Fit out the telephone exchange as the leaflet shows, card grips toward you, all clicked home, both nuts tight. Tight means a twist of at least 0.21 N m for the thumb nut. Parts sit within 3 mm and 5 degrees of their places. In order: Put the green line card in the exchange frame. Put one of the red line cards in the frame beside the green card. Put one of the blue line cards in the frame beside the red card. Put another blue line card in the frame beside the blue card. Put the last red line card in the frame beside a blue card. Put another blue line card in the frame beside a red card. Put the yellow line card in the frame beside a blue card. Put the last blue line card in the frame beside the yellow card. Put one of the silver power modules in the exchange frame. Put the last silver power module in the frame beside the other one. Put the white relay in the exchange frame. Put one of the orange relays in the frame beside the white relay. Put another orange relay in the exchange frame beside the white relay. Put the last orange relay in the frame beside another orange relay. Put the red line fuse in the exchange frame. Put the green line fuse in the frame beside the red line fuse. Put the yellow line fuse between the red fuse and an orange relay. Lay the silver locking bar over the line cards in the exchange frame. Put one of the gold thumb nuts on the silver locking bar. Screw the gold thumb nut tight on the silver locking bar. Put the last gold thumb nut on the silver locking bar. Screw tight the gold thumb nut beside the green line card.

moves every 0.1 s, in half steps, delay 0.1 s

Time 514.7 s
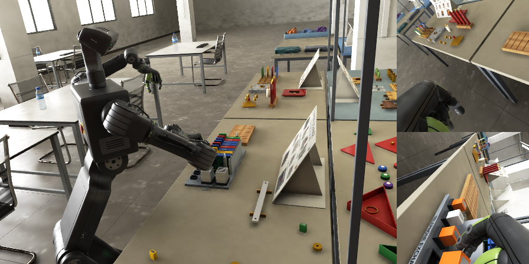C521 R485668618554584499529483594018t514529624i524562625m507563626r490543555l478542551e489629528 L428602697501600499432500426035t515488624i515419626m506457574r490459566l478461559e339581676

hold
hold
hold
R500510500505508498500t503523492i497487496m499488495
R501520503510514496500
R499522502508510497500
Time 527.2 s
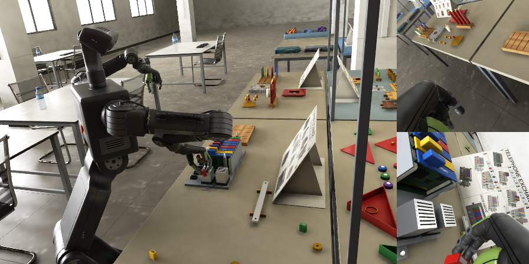C521 R485658561533591475585483550009t515535624i524559625m506559625r490542556l478542551e506595516 L428602697501600499432500426035t515488624i515419626m506457574r490459566l478461559e339581676

R456486590502456496500e488488584
R457488591502456496500e488482575
R461492588502454496500e486480564
R465498587502452496500e486478553
R472508582502450496500e493490527
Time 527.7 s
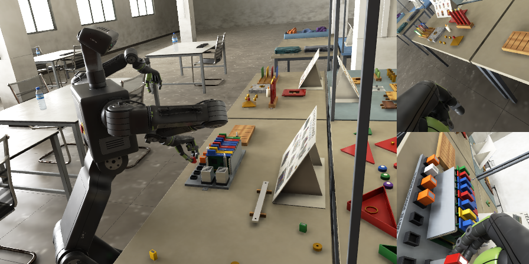C521 R475656587544589492555480581009t515535624i524559625m506559625r490542556l478542551e503591535 L428603697501600499432500426035t515488624i515419626m506457574r490459566l478461559e339581676

R496530555503454497500e501510487
R520554524503462497500
R526560500503474499500
R518550493503488499500e507532464
R509528493502496501500e500526478
